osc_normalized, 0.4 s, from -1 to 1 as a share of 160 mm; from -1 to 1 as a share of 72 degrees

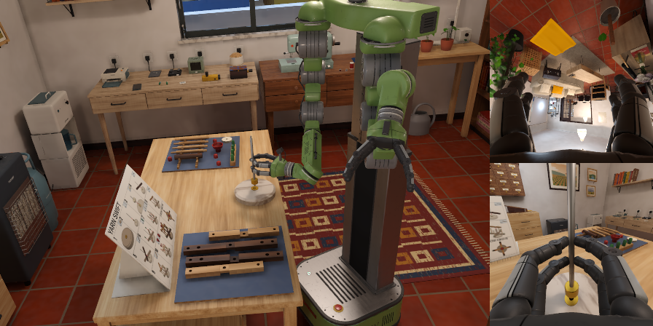R 396 -156 160, 60 -80 -2, -80 -60 1, 4, tips 18 -9 146, 18 11 146, -18 10 146, -18 -10 146. L 394 575 469, 54 47 -70, -65 76 0, 126, tips 18 74 147, 18 -74 147, -18 -74 147, -18 74 147. Base. Camera 1011 1240 1032, -33 -80 -50, -91 42 -7

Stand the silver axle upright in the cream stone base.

[0.001, -0.001, -0.083, -0.007, 0.000, 0.000, 1.00, 0.000, 0.000, 0.000, 0.000, 0.000, 0.000, 0.000, 0.000, 0.000, 0.000, 0.000, 0.000, 0.000, 0.000, 0.000, 0.000, 0.000, 0.000, -1.00, 0.000, 0.000, 0.000, 0.000, 0.000, 0.000, 0.000, 0.000, 0.000, 0.000, 0.000, 0.000, 0.000, 0.000, 0.000]
